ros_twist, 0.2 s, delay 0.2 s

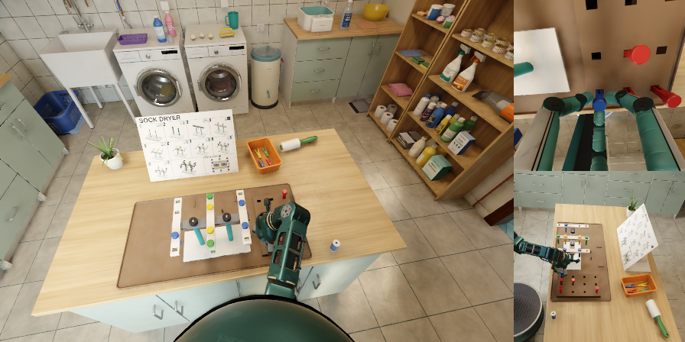R 470 -6 936, 0 1 -100, -36 -93 -1, 22, tips 0 -20 153, 17 10 152, -17 10 152. Base. Head 5 49. Camera 108 6 1735, 66 5 -75, 8 -100 0

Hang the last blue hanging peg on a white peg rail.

twist: {linear: {x: 0.003, y: -0.003, z: 0.113}, angular: {x: 0.00, y: 0.00, z: -0.04}}
gripper: {position: 0.001}
thumb: {thumb_x: 0.000, thumb_y: 0.070, thumb_z: -0.037}
index: {index_x: -0.083, index_y: -0.046, index_z: -0.055}
middle: {middle_x: 0.082, middle_y: -0.048, middle_z: -0.055}
cmd_vel: {linear: {x: 0.000, y: 0.000}, angular: {z: 0.00}}
head: {pan: 0.00, tilt: 0.00}
